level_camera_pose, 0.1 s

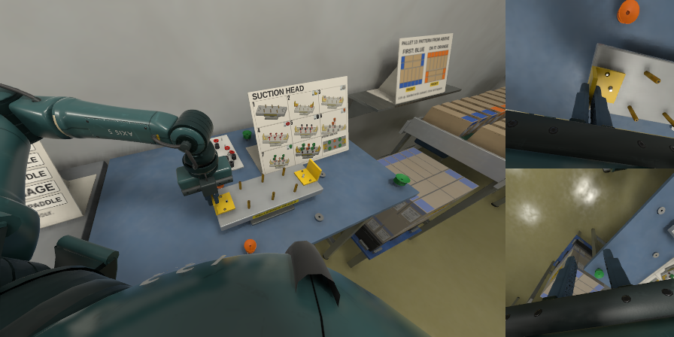R 461 187 169, 0 100 0, -97 0 26, 40. L -105 377 251, 0 100 0, 93 0 38, 5. Base. Head 15 46. Camera 1339, 0 72 69, 100 0 0
R615547292500600500403500526040 L474594313500600500593500538005 B500500500 E500500

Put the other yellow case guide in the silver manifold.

L474595313500600500593500538000
